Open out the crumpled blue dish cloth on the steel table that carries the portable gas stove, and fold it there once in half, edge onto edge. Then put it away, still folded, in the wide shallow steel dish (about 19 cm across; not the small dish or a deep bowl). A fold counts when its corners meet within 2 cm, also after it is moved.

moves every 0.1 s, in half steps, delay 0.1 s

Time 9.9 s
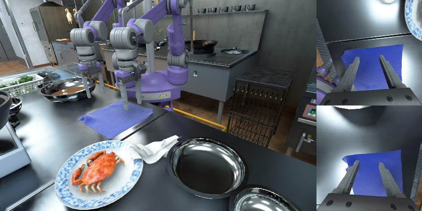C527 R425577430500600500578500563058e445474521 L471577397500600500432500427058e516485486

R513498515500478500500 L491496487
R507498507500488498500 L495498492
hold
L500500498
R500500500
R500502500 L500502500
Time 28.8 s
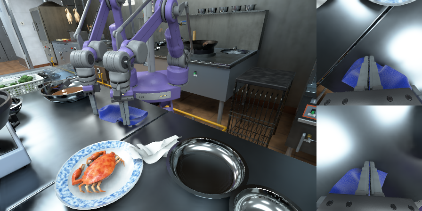C527 R423596420500600500481500598002e441477501 L463594392500600500401500485002e510494476

R500458506 L502462500
R500428506500502500500 L502438500500502500500
R498406504 L502418496
R494396497500502500500 L497406490500502500500
R489396489 L493400485
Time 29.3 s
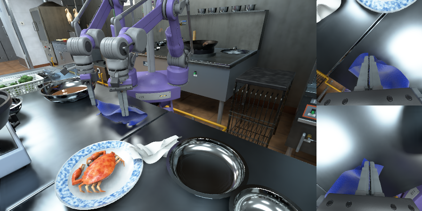C527 R423582421500600500482500598002e443475512 L464581392500600500401500486002e512491479

R489398485 L491398483
R487398483498500500500 L489400483498500500500
R480400478494500504500 L482402475494500504500
R473402468491500507500 L475404466491498507500
R470406458487500509500 L473410460487498509500
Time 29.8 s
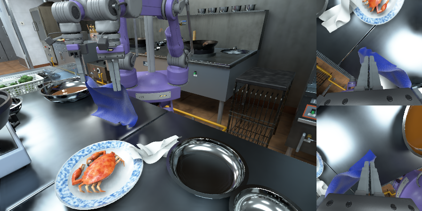C527 R419553417499600499483501599002e444474518 L461553387499600499401499487002e510491479

R468414454483500511500 L468416454483500511500
R466428455479500516500 L466430453477500516500
R466446455475500518500 L466446453475500518500
R473462462477500516500 L471462460477500518500
R480476472481500514500 L478476472481500514500
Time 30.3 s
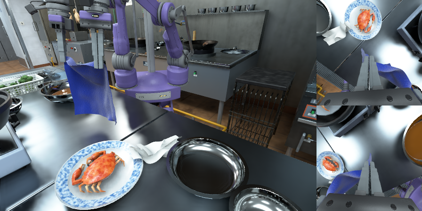C527 R410532405487597482482515597002e444474517 L452532375487597482402485488002e506498473

R489488485 L489488485
hold
L500502498500500502500
R500500500
hold
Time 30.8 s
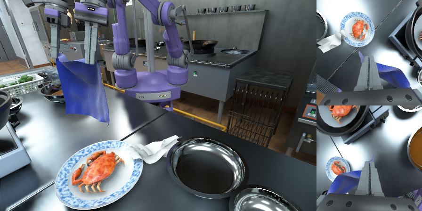C527 R407528401481595474481522596002e444474518 L449528371481595474403477489002e506497474

R500500500
hold
hold
hold
hold
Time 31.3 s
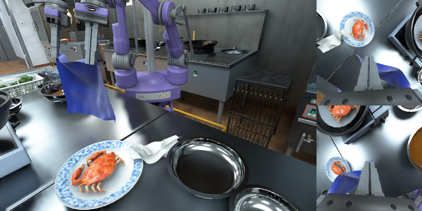C527 R407528401481595474481522596002e444474518 L449528371481595474403477489002e506497474

hold
hold
hold
hold
hold
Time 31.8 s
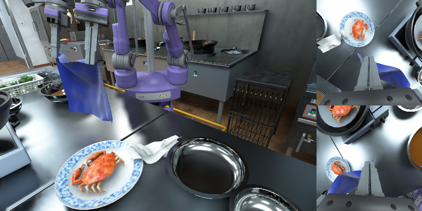C527 R407528401481595474481522596002e444474518 L449528371481595474403477489002e506497474

hold
hold
hold
hold
hold
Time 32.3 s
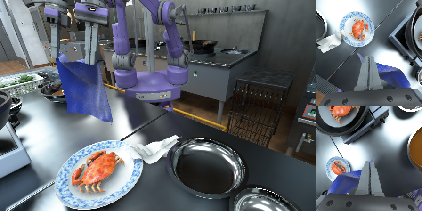C527 R407528401481595474481522596002e444474518 L449528371481595474403477489002e506497474

hold
hold
hold
hold
hold
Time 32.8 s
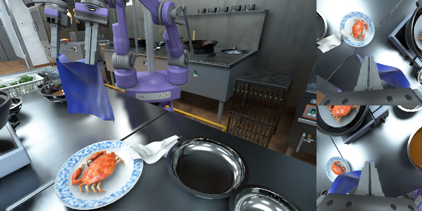C527 R407528401481595474481522596002e444474518 L449528371481595474403477489002e506497474

hold
hold
hold
hold
hold
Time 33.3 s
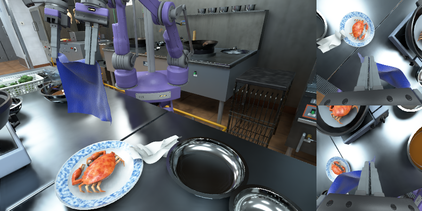C527 R407528401481595474481522596002e444474518 L449528371481595474403477489002e506497474

hold
hold
hold
hold
hold
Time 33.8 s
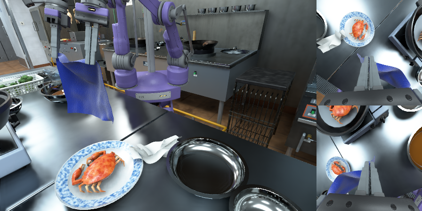C527 R407528401481595474481522596002e444474518 L449528371481595474403477489002e506497474

hold
R507510509506500496500 L507508511506500496500
R516522523511500491500 L516520523513500491500
R527534538519500486500 L527534538519500486500
R538544551523500482500 L538544551523500482500
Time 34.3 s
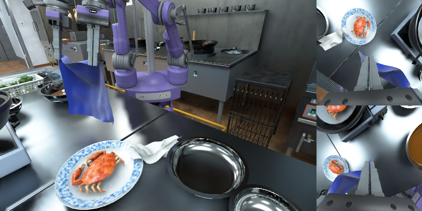C527 R409531404484596478482519596002e444474518 L451531373484596478402481488002e506497474

R547550564521500484500 L547552562521500484500
R552554572519500486500 L552556570519500486500
R556556576515500489500 L554554576515500489500
R554556576513500491500 L554554576513500491500
R554552576509500493500 L556552576509500493500
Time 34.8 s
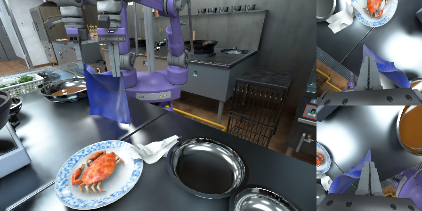C527 R422545421497600496483504598002e446474525 L464545391497600496401496487002e514487485

R556548574 L556550574
R556548574 L554548574
R552546572 L552546572
R541538559 L543536559
R530526542 L530526542
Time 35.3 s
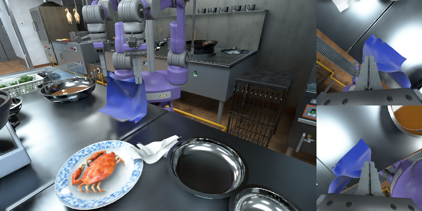C527 R437559442500600499483501599002e444477544 L479559412500600499401499487002e525477503

R516514521 L516514521
hold
hold
hold
hold
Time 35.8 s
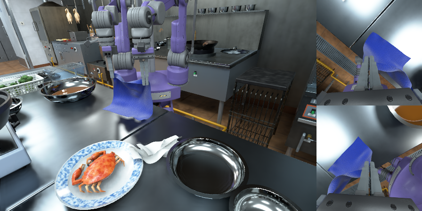C527 R441563448500600500483500599002e442478550 L483563417500600500401500487002e528476508

hold
hold
R502516500502496500500 L502516500500496500500
R504536500502494500500 L506536498500494500500
R504554496500494500500 L507554493500494500500
R501566490500494500500 L505566488500494500500
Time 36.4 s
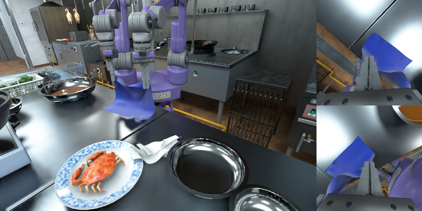C527 R442568448500600500480500598002e442478548 L484568417500600500401500484002e528476507

R494568478500496500500 L498568478
R487564469 L494564470
R485556467 L489558469
R485550469 L488550473
R484544471 L488542475500498500500
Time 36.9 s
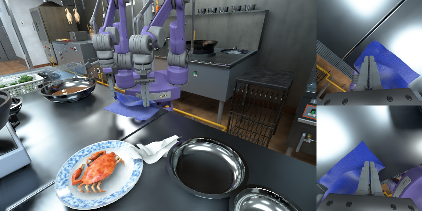C527 R439586441500600500478500598002e443474532 L483586410500600500402500482002e523480497

R484538473 L488538475
R488528479 L490530481
R493520485 L493520487
R495510492 L498510494
hold
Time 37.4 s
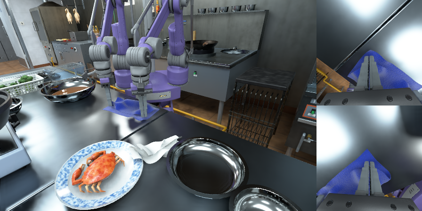C527 R436594435500600500478500598002e443474518 L480594405500600500402500481002e519484488

L500500500
hold
R500500498 L500500498
R495502490 L495500490
R491502483500500500510 L489500483500500500510
R488502479500500500506 L486500481500500500506
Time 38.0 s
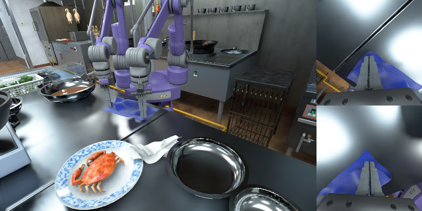C527 R435594433500600500478500598002e443474516 L479594404500600500402499481002e518485487

R490500481500500500522 L489500483500500500518
R495498488 L493498491
R498496496500500500534 L498496496500500500527
R500496500
R500496500500500500518 L498498498500500500518
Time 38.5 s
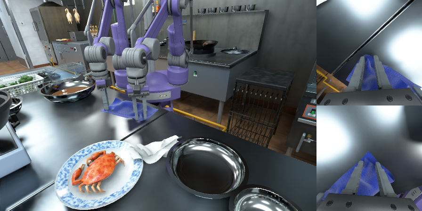C527 R433594430500600500478500598040e442474513 L477594400500600500402500481031e517486484

R500496498 L498498498
L500498500
L500498500
hold
hold
R500480502 L502482502500498500506
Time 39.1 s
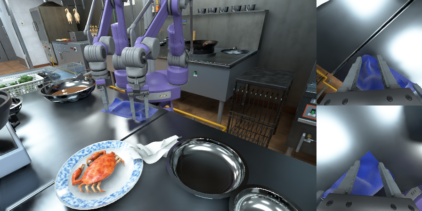C527 R433593430500600500478500598051e442474513 L477593400500600500402500481042e517486484

R502462506500504500500 L504462506500494500500
R509460517500516500500 L511460517500484500500
R514464529500528500493 L516468527500474500506
R519472535500534500500 L521474532500466500500
R521478536500536500500 L525480536500462500500
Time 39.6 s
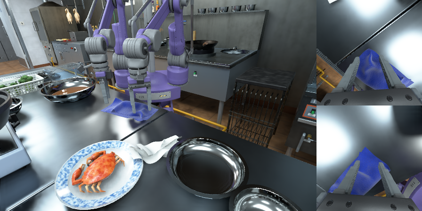C527 R435585433500600500490500599051e443474523 L479585404500600500405500470054e520483490

R519486537500538500500 L525488538500462500500
R519492537500538500496 L525494536500462500500
R519498537500538500500 L523500536500462498500
R519502537500538500495 L523502536502462498500
R519506537500538500500 L523504534502464500500
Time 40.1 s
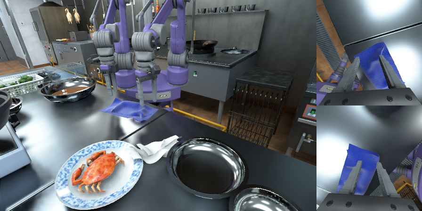C527 R441581443500600500526500597040e442475537 L486582414500600499422500437054e525478500

R519506535500536500500 L523506532500464500500
R516504529500530500500 L518504529500470500500
R512502521500522500500 L514502521500480500500
L507502509500490500500
R500502502502502498500
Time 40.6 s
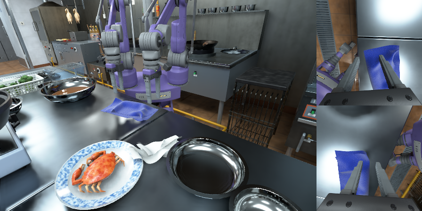C527 R445582452499600500554501584035e440477546 L491583422500600500444500417054e528476507

hold
R500500500500500500500
hold
hold
R492506479500500500492 L491504489500500500488
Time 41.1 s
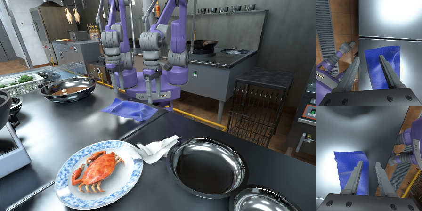C527 R445583452500600500555500584035e440477546 L491583422500600500445500416054e528476507

R482512457500500500481 L482510477500500500470
R477516440 L477516468
R474518434500500500487 L473518466500500500470
R472518432 L471518466
R472520434500500500495 L473518468500500500490
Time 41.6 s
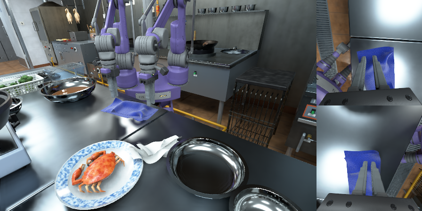C527 R441586440500600500555500584004e442474530 L487587416500600500445500416010e525478500

R477528446 L480526472
R485534461 L484532479
R492534479 L491532489
R495530490 L496530494
R494518499 L502520496
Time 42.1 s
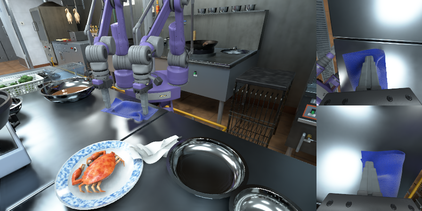C527 R436594427500600500555499584000e442475511 L481594409500600500445500416000e520483491

R490508505 L506506496
R485504509 L510504495
R483504511 L511504493
R483504511 L513504493
R485504511 L511504493
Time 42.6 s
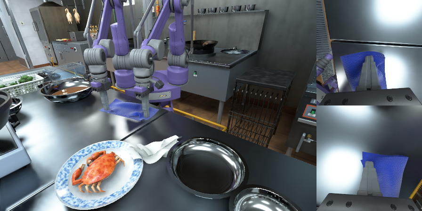C527 R433596429501600500555500584000e442475510 L483596408500600500445500416000e520483489

L508504495
R496504502
hold
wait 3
R494504504
R491502507
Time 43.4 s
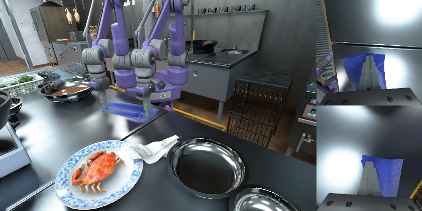C527 R431596430501600500555500584000e442475511 L484596408499600500445500416000e520483489

R491498509 L502498498
R493492511500500502511 L504490500500498498511
R503474518500498502500 L509474509500496500500
R516456525500494500532 L512458523500494500532
R527454538500490500500 L519458537500490500500
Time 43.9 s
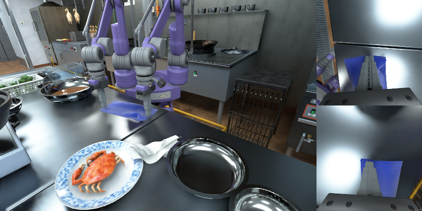C527 R430593432500600500554500584002e443474516 L485593408500600500446500416008e521482491

R534462547500488500529 L524466542500488500523
R534478543500488500500 L523480538500490500500
R527492534500490500509 L519494533500490500509
R520500526500492500500 L514500527500492500500
R516500523500494500500 L512500521500494500500
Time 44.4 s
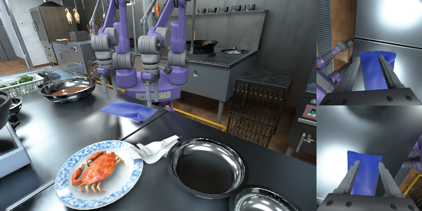C527 R438585443500600500545500589054e443474534 L490586418500600500455500411054e526477503

R509500513 L507500511
R504500504502498498500
hold
R500500500500500500500
hold
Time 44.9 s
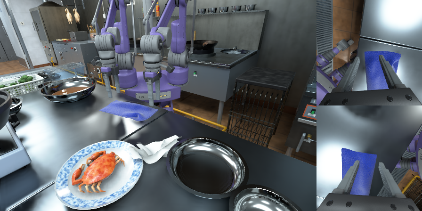C527 R440585446500600500542500591054e443475537 L492586421500600500457500410054e527477506

R500506502 L498504502500500500497
R498532504496506502500 L494528499496504502500
R499556508490510505500 L490552497492510505497
R501554508 L492550499492508503500
R500538504498504502494 L496536500496502500496
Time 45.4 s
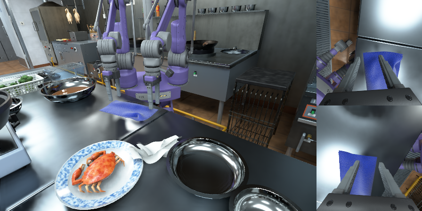C527 R440592447498600497546504589054e442475535 L491592421498600497454496411051e526477503

R498520496498502500500 L498520496
R498506494498500500492 L498506494498500502493
R495504492 L497504492
R493504489496500502490 L495506488498500502490
R493504487496500502490 L493506487496500502490
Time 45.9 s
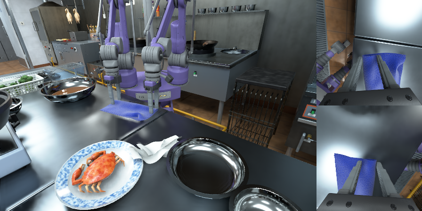C527 R440596448498600495547505588041e442474531 L490596421497600495453494412041e525478501

R495504490496500502492 L495504488496500502493
R493504489 L495504488496500502500
R493504491498500502493 L495504486496500502490
R495504490496500502500 L495504488496500502490
R495504492496500502492 L495504490496500500490
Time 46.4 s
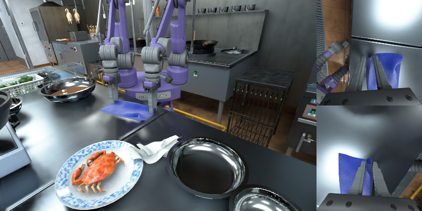C527 R439596445496600493547508588017e442474531 L489596419496600493453492412022e525478500

R495504492 L495504492496500500500
R495504492498500500497 L497504492496500502494
R496504494 L497504492498500502494
R496504494 L497504492498500500500
R496502494498500502500 L497502492
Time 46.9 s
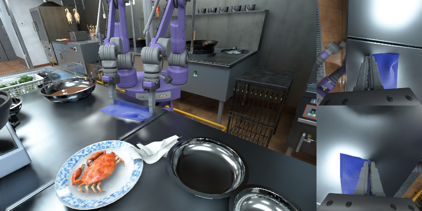C527 R438596444495599490547511588005e442474531 L488596417494599490453489412004e525478500

R498500494 L498502494498500500500
R498498498 L500498496
R498496500 L502496498
R500496500500500500495
L500498500
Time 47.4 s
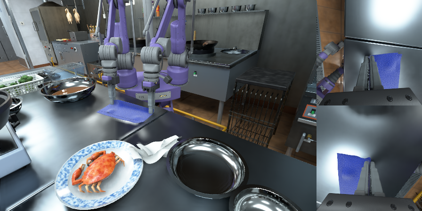C527 R437596443494599489547512587004e442474531 L488596416494599489453488412003e525478500

R500500500
hold
hold
hold
R500490500498500502500 L500488500498500502500
R500476500494500504500 L500476500494500502500
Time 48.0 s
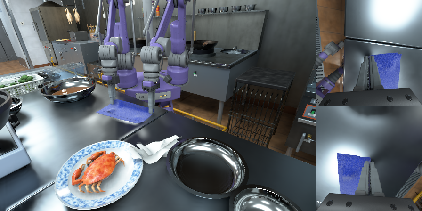C527 R437595443494599489547513587003e442474531 L487595416494599489453487412003e525478500

R498460500490500505500 L500462500490500505500
R498452500487500507500 L500452498487502507500
R500458500489500507500 L500458498489502507500
R500470498492500505500 L500470500492500505500
R498484496 L500484498
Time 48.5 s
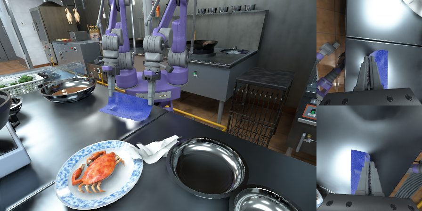C527 R437585443489597480546523586003e441477545 L487585415489597480454477415003e529476510

R500496498498500500500 L500496498498500500500
R500500500
hold
R500498498 L500496498
R497482486498498502500 L499482488498498500500
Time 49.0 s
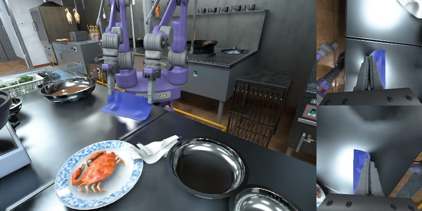C527 R437583442489597479546524585003e440478548 L487583415488597479454476415003e530475512

R494462470496496502500 L498464476496496502500
R494444450494494502500 L499444462494494502500
R496430432490492505500 L504430450492492505500
R506430421488488505500 L515430443490488505500
R517436416488484505500 L527436444488484505500
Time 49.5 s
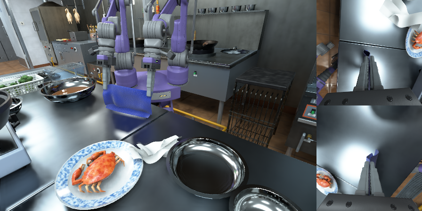C527 R436569430487595473541530586003e441477546 L488569405487595473459470414003e530475514

R523442412488482505500 L535442443488482505500
R529446409488482503500 L540446445488482503500
R537460409486480503500 L546460446486482503500
R547474410486480503500 L554474449486480501500
R555484409486478501500 L558484451488478501500
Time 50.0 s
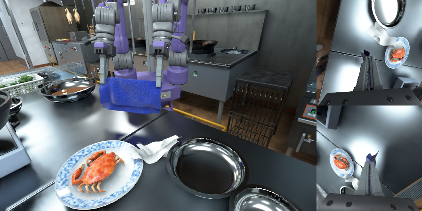C527 R444555405490591461524541588003e440474532 L499555390489591461476459412003e530475513

R561490409486478499500 L560490451486478501500
R563492408486478499500 L562492453486476499500
R561492409486476499500 L562492455488476499500
R561492409486476499500 L562492453488478499500
R561492409486478501500 L562492453486478499500
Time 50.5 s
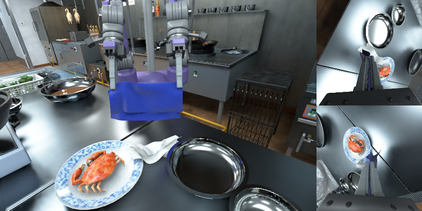C527 R461553379499586449505551586003e441474513 L516552377499586449495449414003e530476510

R561492411486478501500 L562492453486478501500
R561490411488478499500 L562492455486478501500
R561492411488476499500 L564492455486476499500
R561494411486476499500 L562494453488478499500
R559500411486480499500 L556502447490480499500
